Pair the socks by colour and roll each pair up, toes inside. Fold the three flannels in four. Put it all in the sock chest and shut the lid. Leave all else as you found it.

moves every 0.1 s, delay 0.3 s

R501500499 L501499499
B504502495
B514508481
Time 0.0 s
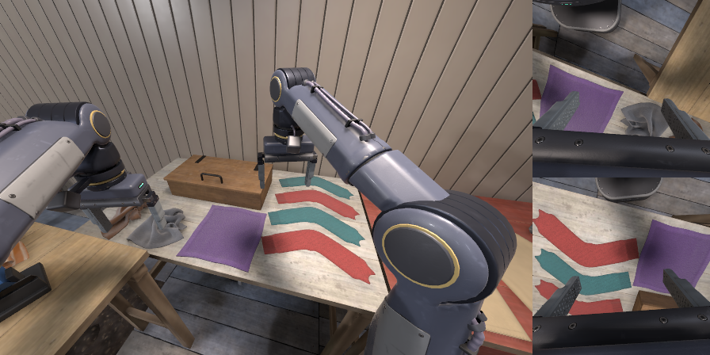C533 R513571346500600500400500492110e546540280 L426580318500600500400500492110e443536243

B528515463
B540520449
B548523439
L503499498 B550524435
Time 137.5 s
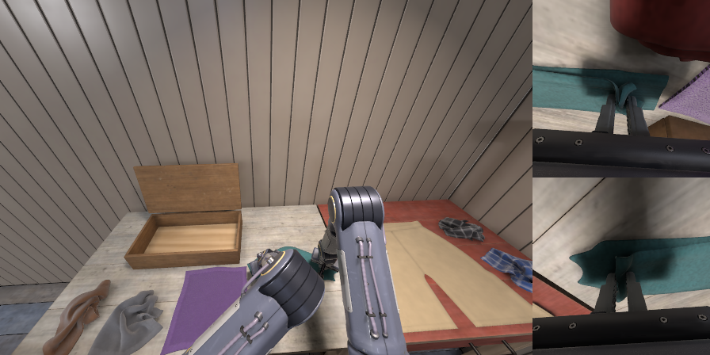C533 R564696360513596526411500545019e547566319 L493696363481587546408500462014e511582289

R504499497500500500506 L493499497500500500506
R504499496 L494500497
R503499497 L495500497
R503499498 L496499498
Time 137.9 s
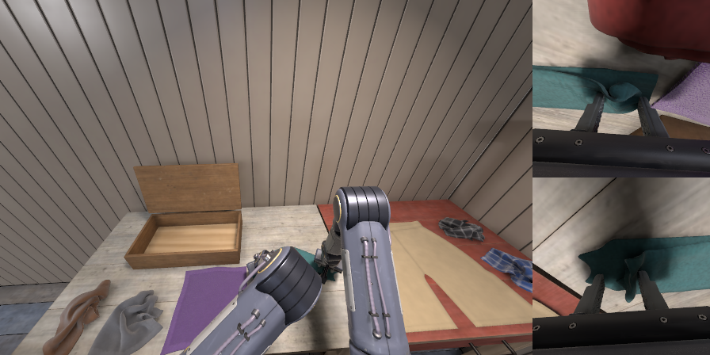C533 R567696359513596526411500545045e550566319 L490696362481587546408500462045e509581290

R502499498 L496499498
R500497497496500502500 L498496497498500499500
R499494495492500504496 L499492495495500498500
R499487495489500505500 L501483494494500497500
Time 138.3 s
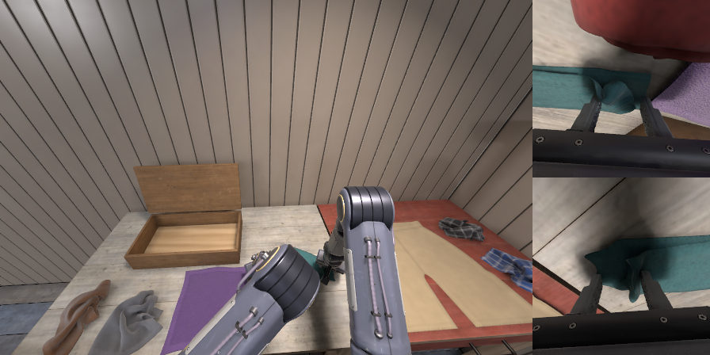C533 R569696358513596526411500545051e551566319 L488696361481587546408500462051e509580290

R498481494488500505494 L501476493493500497500
R497478495489500505500 L501472492494500497500
R496477495490500505500 L502471492494500498500
R497481496492500504500 L502475493496500498500
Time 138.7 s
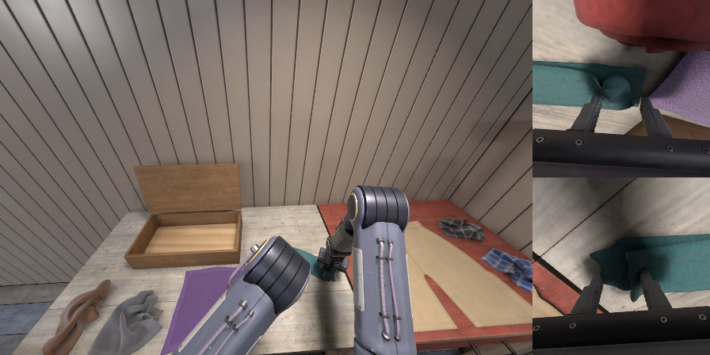C533 R569693357508598516411500545047e558564316 L488692359483590541408500462051e503575291

R498486497495500503500 L501482496497500499500
L500490497
R499497499
hold
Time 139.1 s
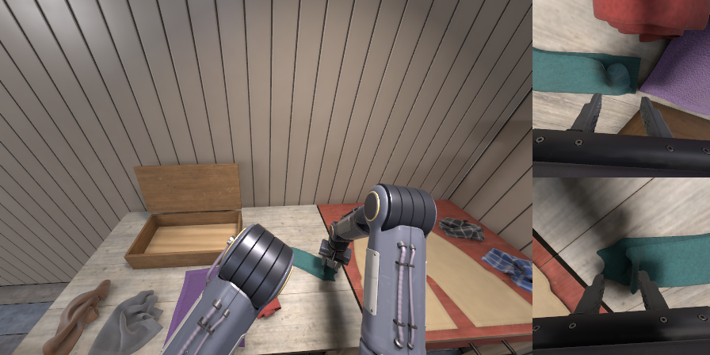C533 R568685355501600502411500545045e563560312 L489681357487593533408500462051e496565289

hold
hold
hold
L500500499
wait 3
